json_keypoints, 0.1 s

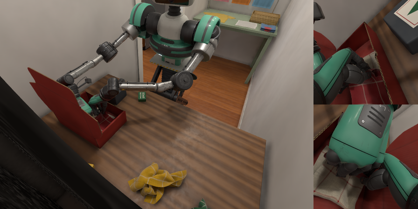R 644 -144 61, 14 -1 -99, 14 99 1, 0, tips 16 36 124, 21 51 126, 4 51 125, -12 47 122, -28 49 109. L 557 -141 61, 14 2 -99, -14 99 0, 0, tips 14 -37 125, 21 -52 126, 4 -51 126, -13 -48 122, -28 -49 109. Base. Camera 913 394 694, -63 -34 -70, -51 86 4
{"right": {"points": [627.7, -142.7, 179.9, 642.9, -154.5, 61.1, 645.8, -134.5, 61.2], "thumb": [16.0, 35.8, 124.4], "index": [20.8, 51.1, 125.7], "middle": [4.4, 50.9, 125.3], "ring": [-12.2, 47.3, 121.8], "little": [-27.8, 49.2, 109.3]}, "left": {"points": [539.9, -143.1, 180.1, 555.3, -131.0, 61.3, 558.1, -150.8, 61.3], "thumb": [14.2, -36.7, 125.3], "index": [20.5, -51.9, 126.0], "middle": [4.3, -51.0, 126.5], "ring": [-12.6, -48.2, 121.7], "little": [-27.8, -48.9, 109.5]}, "base": [0.0, 0.0, 0.000]}

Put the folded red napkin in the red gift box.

{"right": {"points": [627.4, -155.2, 172.0, 642.8, -167.0, 53.1, 645.7, -147.2, 53.2], "thumb": [15.8, 45.9, 120.6], "index": [20.1, 43.3, 122.7], "middle": [4.6, 47.5, 123.6], "ring": [-12.2, 47.8, 121.7], "little": [-27.8, 49.2, 109.4]}, "left": {"points": [539.2, -155.3, 172.4, 554.7, -143.4, 53.6, 557.6, -163.2, 53.7], "thumb": [16.3, -51.7, 120.3], "index": [20.0, -44.2, 123.1], "middle": [4.1, -46.5, 124.0], "ring": [-12.4, -47.0, 121.2]}, "base": [0.1, -0.2, 0.000]}
